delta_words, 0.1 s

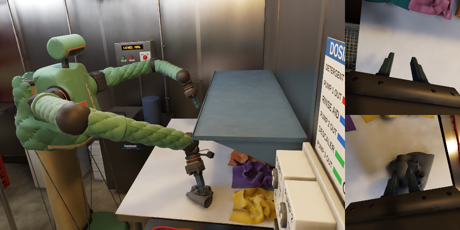R 75 721 1024, 21 87 -45, -31 -38 -87, 21. L 123 577 1732, 41 91 -12, -29 0 -96, 40. Base. Camera 1646, -3 34 94, 100 8 0

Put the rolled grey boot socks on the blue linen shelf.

R left 2 down 1 near 4 tipnear 3 cw 1 tipleft 1 close 4 L right 0 B500500500
